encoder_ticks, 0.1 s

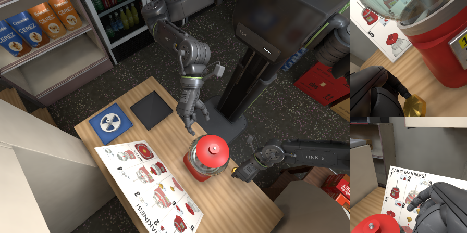R joints 76 22 -71 106 51 -62 91, 515 109 1199, -8 64 -76, 99 12 -1, 35, tips 13 7 105, 13 72 106, 5 37 63, -9 34 56, -18 33 50. L joints 84 70 -128 117 16 -43 91, 439 314 917, -1 1 -100, -100 -3 1, 17, tips 12 -19 104, 12 -60 105, 6 -37 53, -8 -35 47, -18 -35 43. Torso joints 853. Base. Camera 682 199 1667, -25 -31 -92, -77 64 -1
2909,2298,1241,3260,2634,1339,3085,35,13,7,105,13,72,106,5,37,63,-9,34,56,-18,33,50,3005,2849,588,3377,2229,1563,3083,17,12,-19,104,12,-60,105,6,-37,53,-8,-35,47,-18,-35,43,853,0,0,2048

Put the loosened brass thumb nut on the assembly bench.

2894,2242,1222,3213,2584,1357,3102,34,13,7,105,13,71,106,5,37,63,-9,34,56,-18,33,49,2908,2833,652,3334,2180,1587,3102,2,14,-37,99,15,-41,99,6,-37,53,-8,-35,47,-18,-35,43,852,0,0,2048
